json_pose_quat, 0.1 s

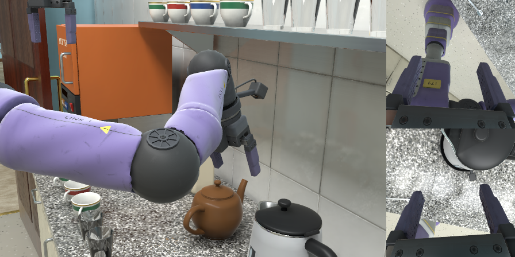R 307 -433 318, 29 -21 -93, -39 -92 9, 68. L 322 -67 522, 0 0 -100, 0 -100 0, 68. Camera -342 -566 568, 91 30 -27, 31 -95 1
{"right": {"position": [0.307, -0.433, 0.318], "rotation": [0.076, 0.965, -0.187, 0.164], "gripper": 0.068}, "left": {"position": [0.322, -0.067, 0.522], "rotation": [0.001, -1.000, -0.001, 0.001], "gripper": 0.068}}

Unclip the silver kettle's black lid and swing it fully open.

{"right": {"position": [0.306, -0.450, 0.292], "rotation": [0.095, 0.932, -0.268, 0.224]}, "left": {"position": [0.323, -0.067, 0.521], "rotation": [0.000, -1.000, -0.001, 0.000]}}
